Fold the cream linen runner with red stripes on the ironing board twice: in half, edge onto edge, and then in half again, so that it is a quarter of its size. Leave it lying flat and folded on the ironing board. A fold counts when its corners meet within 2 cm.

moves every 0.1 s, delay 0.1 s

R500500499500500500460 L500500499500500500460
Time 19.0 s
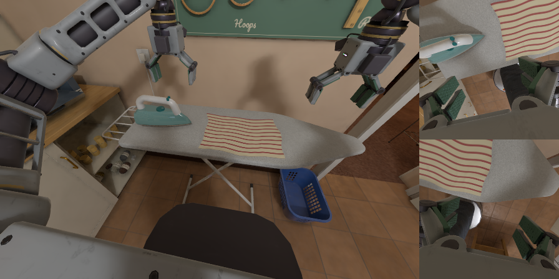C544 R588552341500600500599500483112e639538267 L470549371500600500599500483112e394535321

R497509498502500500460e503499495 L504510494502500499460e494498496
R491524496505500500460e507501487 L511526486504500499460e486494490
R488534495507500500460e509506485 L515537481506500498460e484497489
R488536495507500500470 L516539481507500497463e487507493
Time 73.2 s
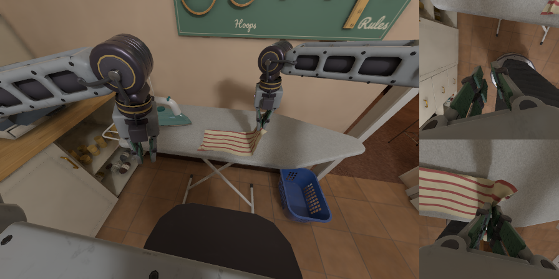C544 R548585359510599497597490477005e612517289 L455575313482598501594517530020e368539299

R449495504499501493500e447492524
R449504504499501493500e446499523
R450513504498501493500e445507522
R454521504499501493500e446511519
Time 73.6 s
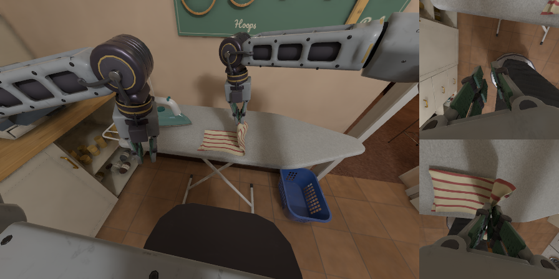C544 R526582361520598494595479477005e590513299 L455575313482598501594517530020e368539299

R459530503499501493500
R466535503499500494500
R474536503499500495500
R480535502500501495500
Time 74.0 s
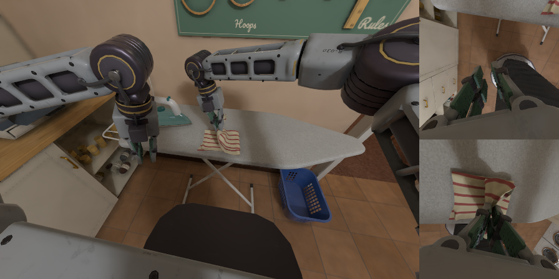C544 R509591363530595491592469476005e567520306 L455575313482598501594517530020e369539299

R485534500500501495500
R490528499500500496500
R496515499
hold
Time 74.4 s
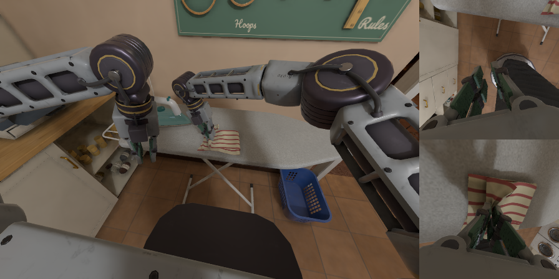C544 R500606364537592489589461476005e555530309 L455575313482598501594517530020e369539299

hold
hold
hold
hold
R502500499
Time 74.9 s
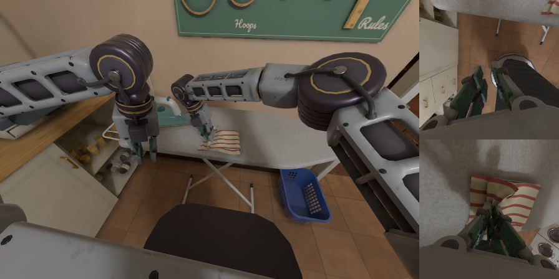C544 R500608364538592490589461476005e555530309 L455575313482598501594517530020e368539299

R503500499
hold
hold
hold
R497499499
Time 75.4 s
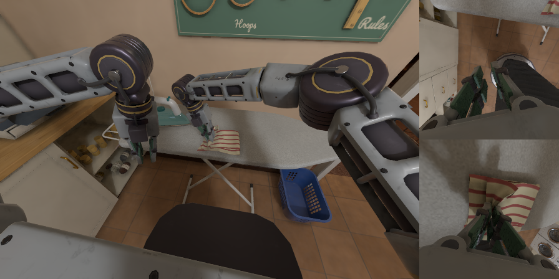C544 R500608364538592490589461476005e555530309 L455575313482598501594517530020e368539299

R494499499500500500513
R495499499
hold
hold
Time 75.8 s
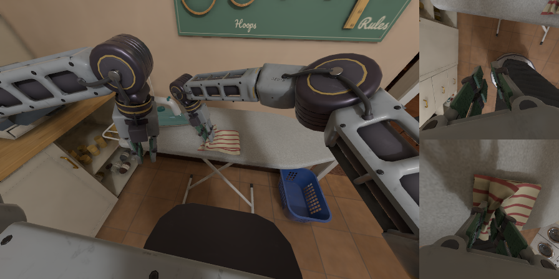C544 R498607364538592490589461476018e554531309 L455575313482598501594517530020e369539299

R501500499500500501512
R499499500499501507500
R497498500499501514500
R495498500502501517500e529494500
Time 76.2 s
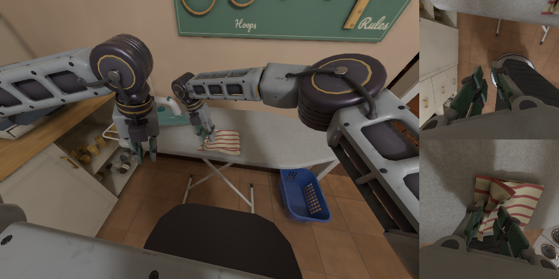C544 R498607364531594489591467476030e555531309 L455575313482598501594517530020e369539299

R491500499506501517500
R486500499508500517500
R483502499508500517500
R482502500505500511500
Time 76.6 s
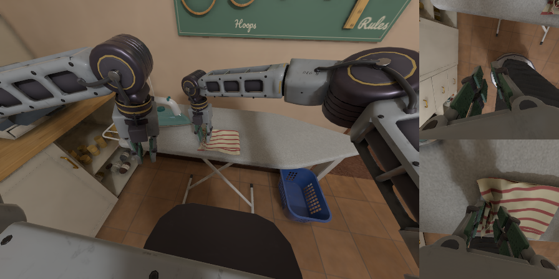C544 R493607364507600497596493474030e568528309 L455575313482598501594517530020e368539299

R482499501
R485487499
R493474494500500500528
R504469479502500500500
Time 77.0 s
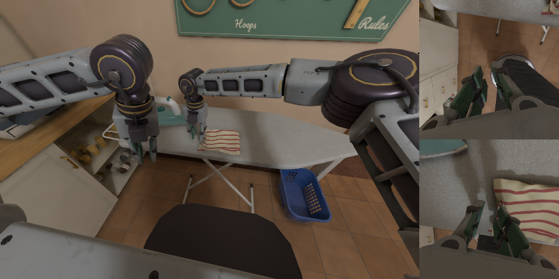C544 R486604364500600500596500474030e568529309 L455575313482598501594517530020e369539299

R512471464504500500540
R514472458504500500540
R513474457504500500540e526471483
R513475457504500499535
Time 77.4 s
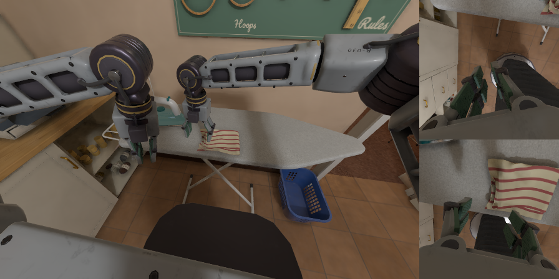C544 R490591350500600505596501474085e577518305 L455575313482598501594517530020e368539299

R513476459503500499500
R509485473
R505496490500500500500
hold
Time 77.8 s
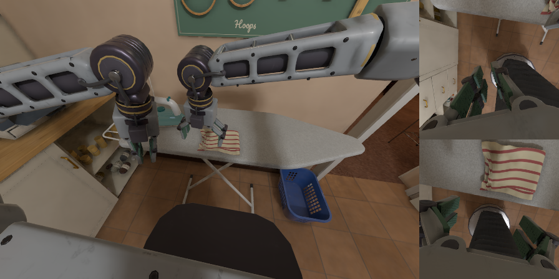C544 R494583337501599510597502474112e586509298 L455575314482598501594517530020e368539299

hold
hold
hold
R500500498
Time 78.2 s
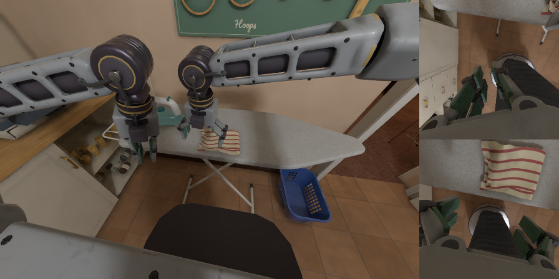C544 R494584337501600510597502474112e587509297 L455575313482598501594517530020e368539299

hold
hold
R500500499
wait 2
R507507510498496501471
R513515521497493502460
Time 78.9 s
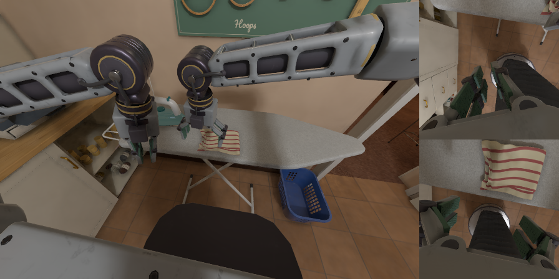C544 R494584337501600510597502474112e587509298 L455575313482598501594517530020e368539299

R516522525496492502460
R515525523497493501460
R513528522498494501460e503518507
R511529520499496501460
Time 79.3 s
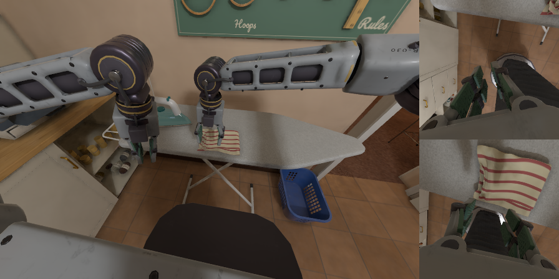C544 R500593348498600504599503485058e590517301 L455575313482598501594517530020e368539299

R508528515500498501460
R505526510500499501470
R504524507
R503522504
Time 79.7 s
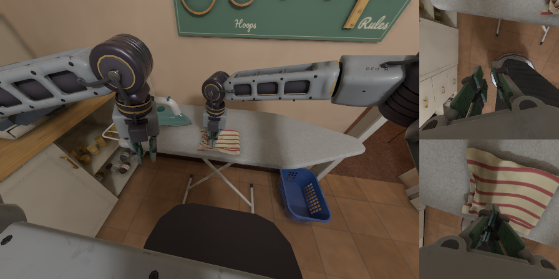C544 R503605354496600502599504489000e590524304 L455575313482598501594517530020e368539299

R502513502
hold
hold
R500500499
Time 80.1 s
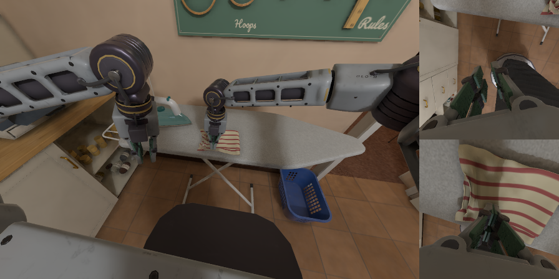C544 R504610355496600502599504489000e590527305 L455575313482598501594517530020e368539299

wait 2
R500501499
hold
R500502499
R498502499
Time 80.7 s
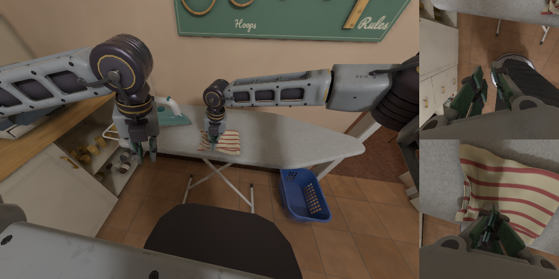C544 R503610355496600502599504489000e590527305 L455575313482598501594517530020e368539299

R494502499500500500514
R491501499500500500512
R489501499500500500524
R489502499
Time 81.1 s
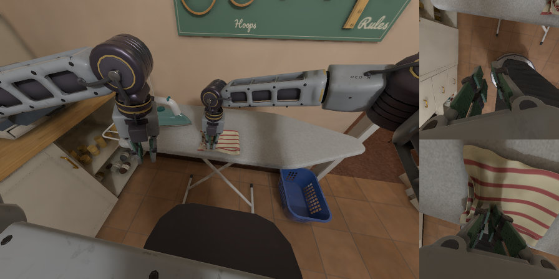C544 R501610356496600502599504489014e588528306 L455575313482598501594517530020e368539299

R488502499501500500525
R488502498
R488502498500500500517
R489501498
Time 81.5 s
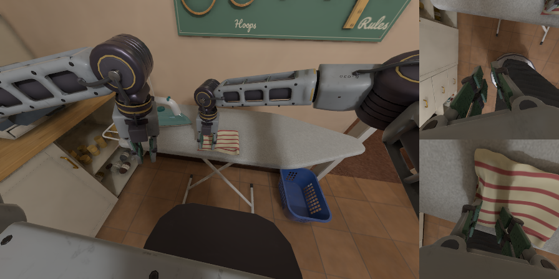C544 R496610356497600503599503489040e583528307 L455575313482598501594517530020e368539299

R491501499500500501514
R493501499
R496500499
hold
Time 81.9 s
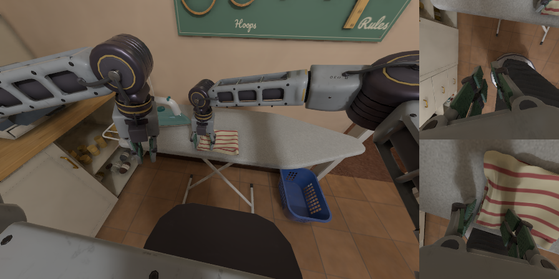C544 R492610356497600502599504489062e580529308 L455575313482598501594517530020e368539299

hold
hold
R501482499
R501464499500500500505
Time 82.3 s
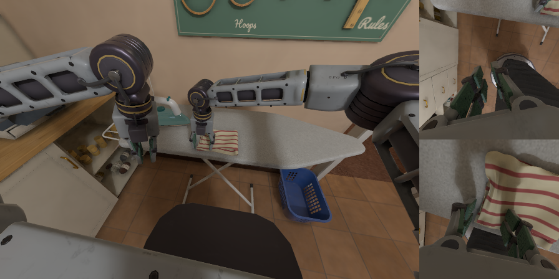C544 R492610356496600502599504489062e580529308 L455575313482598501594517530020e368539299

R503457494501501500500
R505461487502502499504
R511465479502503499500
R516471474502504498500e519476484
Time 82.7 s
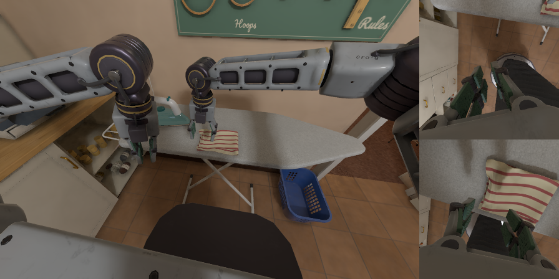C544 R493592352497600505599504487066e583521305 L455575313482598501594517530020e368539299

R518477468503504498500
R519481464504505498504
R520485462504505498500
R519489463503505498500
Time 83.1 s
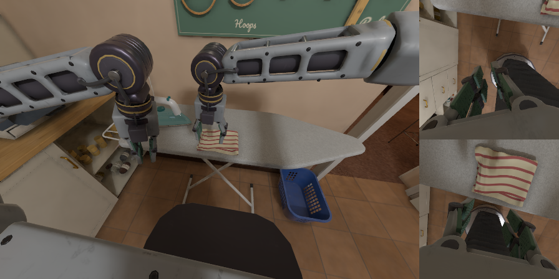C544 R501582339500599511598502480070e592511297 L455575313482598501594517530020e368539299

R512495476
hold
hold
R500501499
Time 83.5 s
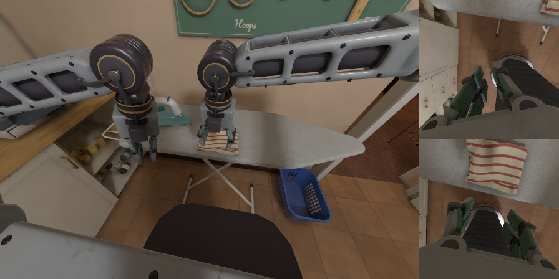C544 R505580331502599513597502477070e598508292 L455575314482598501594517530020e368539299

hold
hold
hold
hold
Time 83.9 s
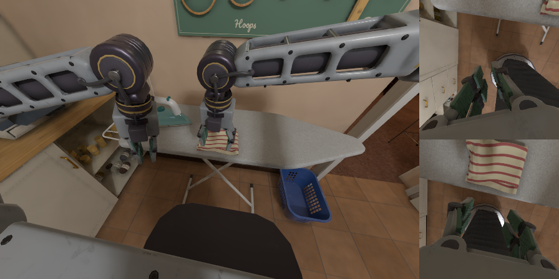C544 R505580331502599512597501477070e598508292 L455575314482598501594517530020e368539299

hold
hold
hold
hold
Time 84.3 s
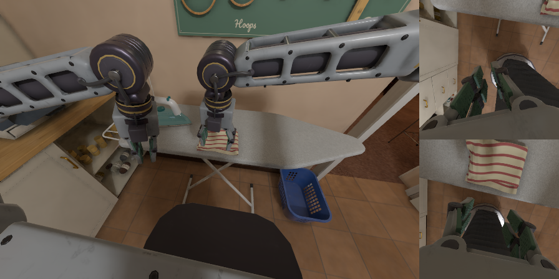C544 R505580331502599512597501477070e598508292 L455575313482598501594517530020e368539299

hold
hold
hold
hold
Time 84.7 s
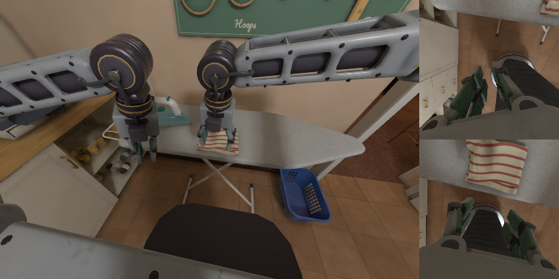C544 R505580331502599512597501477070e598508292 L455575313482598501594517530020e368539299

done
